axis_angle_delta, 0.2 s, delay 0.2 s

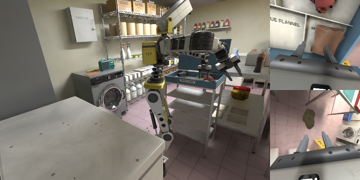R 470 -220 1026, 57 0 -82, 82 -1 57, 46. L 414 277 879, 4 -3 -100, 87 -49 5, 60. Base. Camera 84 -1126 1266, -24 91 -34, 97 24 -6

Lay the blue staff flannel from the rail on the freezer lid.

right position: 0.0 0.0 0.0
left position: 0.0 0.0 2.8
base: 0.0 0.0 0.0
